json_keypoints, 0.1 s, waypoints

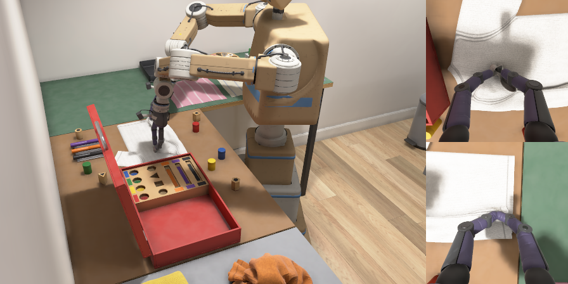R 494 -120 38, 44 20 -88, 43 -90 0, 0, tips 0 -6 145, 0 4 146. L 447 86 34, 16 8 -98, 42 -91 -1, 14, tips 0 15 146, 0 -15 146. Base. Camera 209 1382 905, 1 -83 -55, -100 -3 1
{"right": {"points": [441.2, -144.3, 142.8, 489.5, -110.8, 37.7, 498.0, -128.9, 37.7], "thumb": [0.0, -5.6, 145.1], "index": [0.0, 4.1, 146.3]}, "left": {"points": [427.9, 76.5, 152.4, 453.7, 70.8, 34.2, 439.6, 101.2, 34.4], "thumb": [0.0, 15.2, 145.8], "index": [0.0, -14.9, 146.2]}, "base": [0.0, 0.0, 0.000]}

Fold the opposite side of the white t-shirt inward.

{"right": {"points": [477.6, -135.7, 146.4, 519.3, -105.0, 37.7, 527.9, -123.2, 37.7], "thumb": [0.0, 18.4, 130.5], "index": [0.0, -32.3, 120.5]}, "left": {"points": [459.8, 93.7, 152.9, 483.5, 86.3, 34.2, 469.1, 117.2, 34.3], "thumb": [0.0, 15.5, 145.9], "index": [0.0, -15.3, 146.3]}, "base": [-0.1, 0.4, 0.001]}
